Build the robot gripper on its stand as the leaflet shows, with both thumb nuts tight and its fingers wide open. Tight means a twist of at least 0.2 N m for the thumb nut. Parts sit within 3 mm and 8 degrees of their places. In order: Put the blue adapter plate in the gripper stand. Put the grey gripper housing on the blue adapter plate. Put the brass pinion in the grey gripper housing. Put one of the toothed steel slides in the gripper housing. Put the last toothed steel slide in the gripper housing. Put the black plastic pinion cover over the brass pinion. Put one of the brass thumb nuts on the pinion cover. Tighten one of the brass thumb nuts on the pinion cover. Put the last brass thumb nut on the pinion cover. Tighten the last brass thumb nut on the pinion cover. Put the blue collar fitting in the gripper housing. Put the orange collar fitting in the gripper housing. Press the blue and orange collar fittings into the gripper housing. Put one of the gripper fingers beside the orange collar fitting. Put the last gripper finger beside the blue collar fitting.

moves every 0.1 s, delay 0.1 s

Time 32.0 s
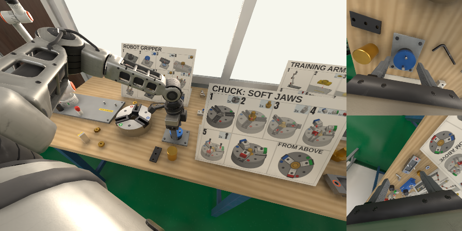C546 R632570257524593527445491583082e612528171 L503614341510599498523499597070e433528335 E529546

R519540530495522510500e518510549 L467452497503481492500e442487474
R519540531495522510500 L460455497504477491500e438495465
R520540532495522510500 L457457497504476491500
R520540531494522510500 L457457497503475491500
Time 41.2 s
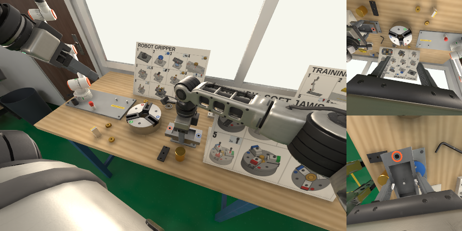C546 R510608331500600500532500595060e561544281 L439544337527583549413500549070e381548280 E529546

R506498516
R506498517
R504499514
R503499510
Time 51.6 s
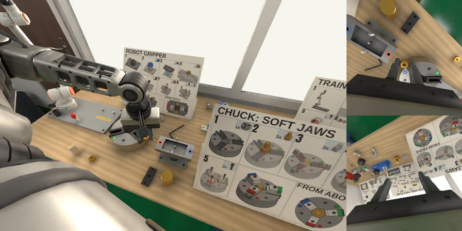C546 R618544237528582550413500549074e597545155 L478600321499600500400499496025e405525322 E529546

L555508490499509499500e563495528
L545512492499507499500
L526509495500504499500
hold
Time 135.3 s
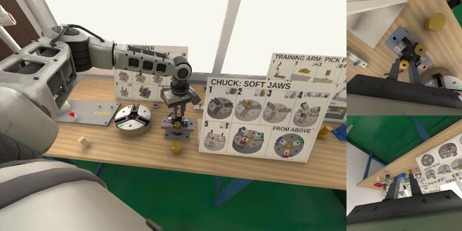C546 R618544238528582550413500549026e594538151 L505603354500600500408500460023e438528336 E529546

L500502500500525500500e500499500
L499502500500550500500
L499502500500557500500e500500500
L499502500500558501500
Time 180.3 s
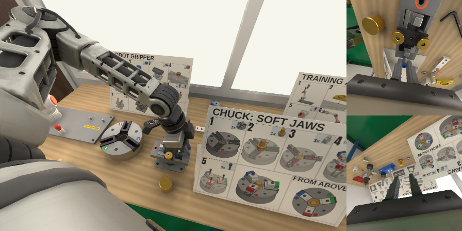C546 R618544238528582550413500549026e594538150 L511600309533594491526500597013e430520334 E529546

L500501501
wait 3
L500501499
L500502499
L500505499
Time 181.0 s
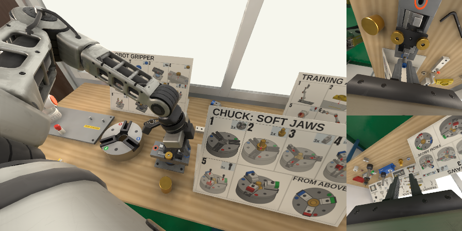C546 R618544238528582550413500549026e594538150 L511601309533594491526500597013e430520334 E529546

L500506500
L500504500
hold
hold
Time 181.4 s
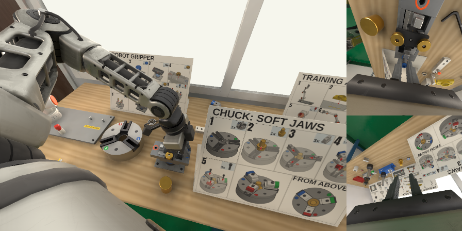C546 R618544238528582550413500549026e594538150 L512602309533594491526500597013e431521334 E529546

hold
hold
L499503501
L498503501
hold
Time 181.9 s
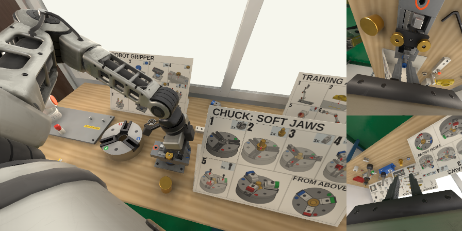C546 R618544238528582550413500549026e594538150 L512602309533594491526500597012e431521334 E529546

L498503500
L499503499
L500503499
L501503500
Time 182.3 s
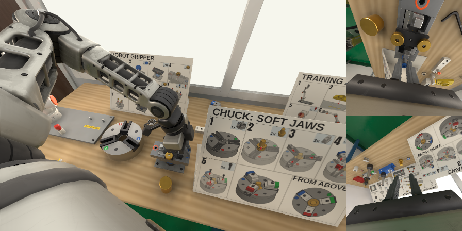C546 R618544238528582550413500549026e594538150 L511602309533594491526500597012e430521334 E529546

L500503501
hold
L499503500
hold
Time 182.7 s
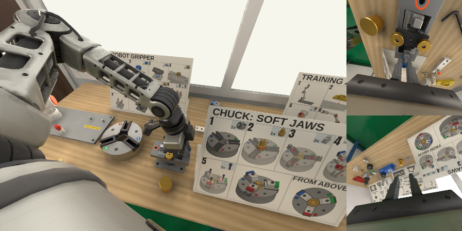C546 R618544238528582550413500549026e594538150 L512602309533594491526500597012e431521334 E529546

hold
L498502500
L497501500
hold
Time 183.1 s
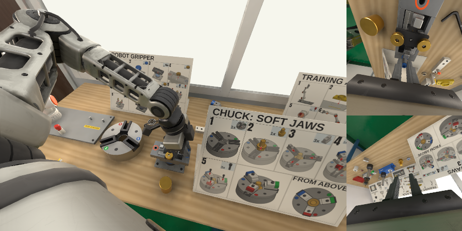C546 R618544238528582550413500549026e594538150 L511602309533594491526500597012e430521334 E529546

L499502498
L500502498
L501502498
L502502500
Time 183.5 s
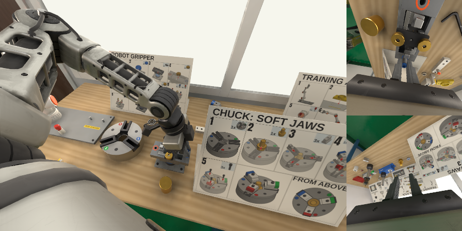C546 R618544238528582550413500549026e594538150 L511602309533594491526500597012e430521334 E529546

L502502501
L501502502
L500501502
L498500502
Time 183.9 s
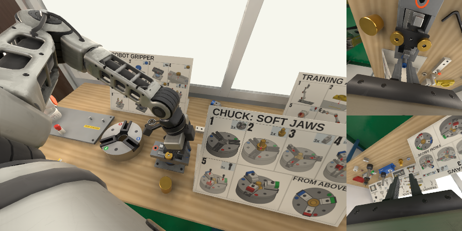C546 R618544238528582550413500549026e593538150 L512603309533594491526500597012e431521334 E529546

hold
L498501500
L498502499
hold
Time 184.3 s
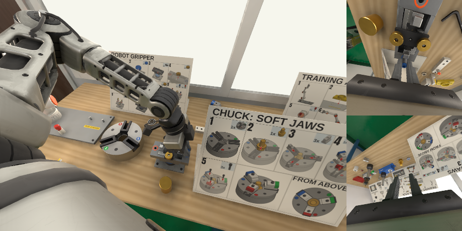C546 R618544238528582550413500549026e593538150 L512603309533594491526500597012e430521334 E529546

hold
hold
L499504500
L499506500
L499505500
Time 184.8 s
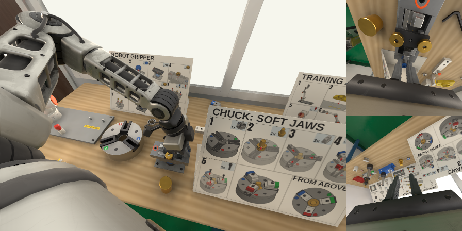C546 R618544238528582550413500549026e594538150 L512604309533594491526500597012e431522334 E529546

hold
hold
L499501500500500500517
hold
hold
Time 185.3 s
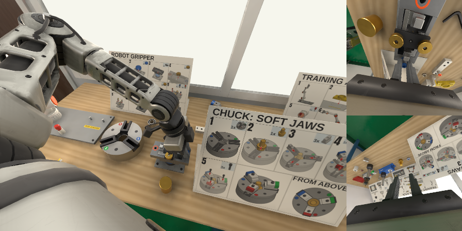C546 R618544238528582550413500549026e593538150 L512604309533594491526500597012e431522334 E529546

hold
L501499500
hold
L500498500
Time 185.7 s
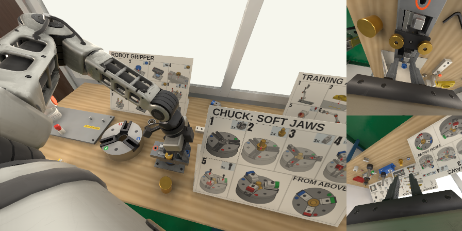C546 R618544238528582550413500549026e594538150 L511604309533594491526500597029e431523334 E529546

L500495500
L498485504500494501500
L493472510500482503500e489483494
L488468514499472504500e485480491
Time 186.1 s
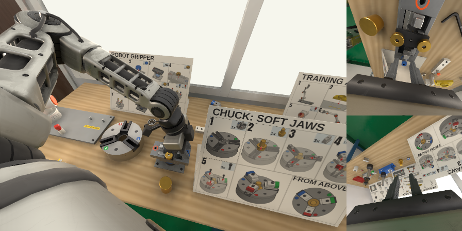C546 R618544238528582550413500549026e593538150 L511601310533594492522500597029e430521334 E529546

L485474517499465505500e486485492
L484479519499462505500e491489493
L484480520499461505500e493488494
L483481519498461505500e495488494
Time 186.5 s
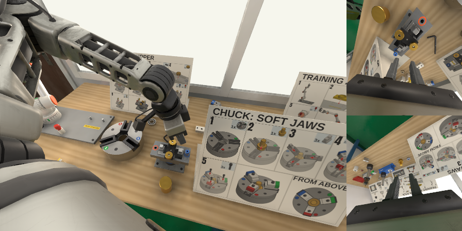C546 R618544238528582550413500549026e594538150 L505589317527596506472501596029e424513330 E529546

L483482518497461505500
L485483518497461505500
L490483518496460504500
L498484516496461503500
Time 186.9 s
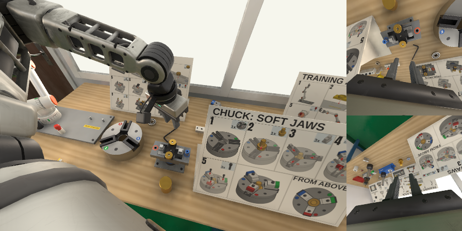C546 R618544238528582550413500549026e594538150 L498580325513598515422501563029e422509328 E529546

L507484515496461502500e519486503
L513484515495461501500e522485503
L515484515495461500500e521488503
L515483515495461499500e519490502
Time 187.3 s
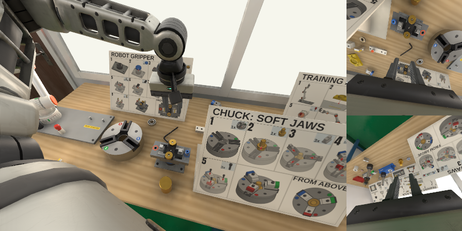C546 R618544238528582550413500549026e594538150 L500573332501599511400500507029e428504329 E529546

L516484515495461498500e517491501
L516484515496461498500
L516484515496461498500
L512488511496470498500
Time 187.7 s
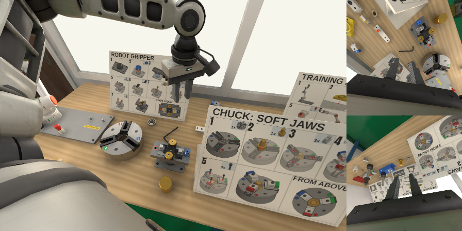C546 R618544238528582550413500549026e594538150 L507566339499600504414501449029e437500329 E529546

L506495505498486499500
hold
hold
hold
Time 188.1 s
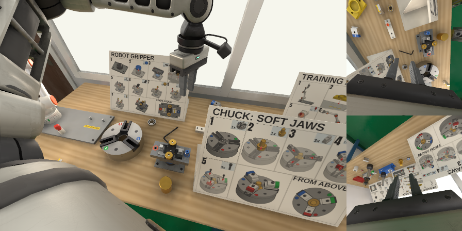C546 R618544238528582550413500549026e594538150 L510563342500600500431499427029e440499330 E529546

hold
B499500495
B499500482
R500500499 B500500465
L501499500 B501500450
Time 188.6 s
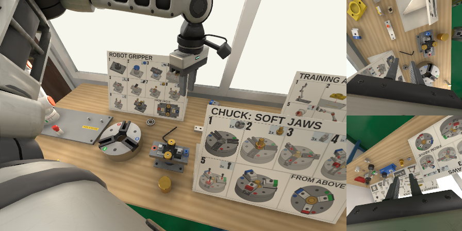C546 R618544238528582549413500549026e594538150 L510563342500600500431500427029e440499330 E529546

R501500499 L502500500 B500500442
B500500442
B500500449
B500500462
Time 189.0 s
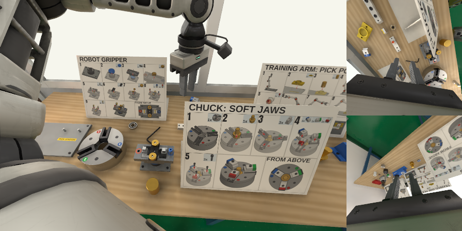C546 R618544237528582550413500549026e593538150 L510563342500600500431500428029e440499330 E529546

L499500501 B500500480
R499500501
hold
R500500501 L499500500
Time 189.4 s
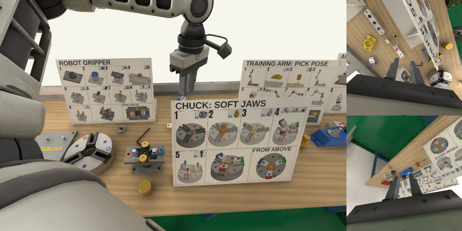C546 R618544237528582550413500549026e593538150 L510562342500600500431500427029e440499330 E529546

hold
L500500500
hold
hold
L500503502
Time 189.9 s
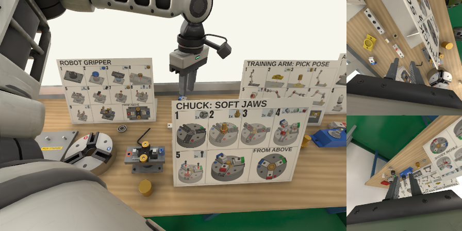C546 R618544238528582550413500549026e594538150 L510562342500600500431500427029e440499330 E529546

L500520513
L500538525
L501548525
L501551520e510522509
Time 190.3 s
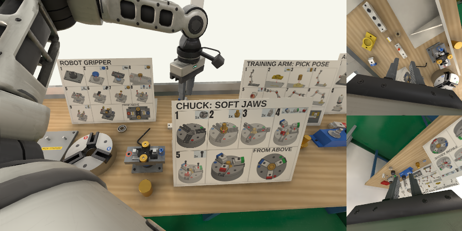C546 R618544238528582550413500549026e594538150 L510574349500600500431499427029e441504332 E529546

L500552513e510520507
L500554508
L500555507
L500550506
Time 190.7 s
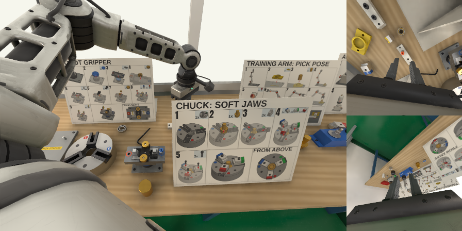C546 R618544238528582550413500549026e594538150 L511597354499600499431499428029e446514335 E529546

L500530503
L500510501
hold
hold
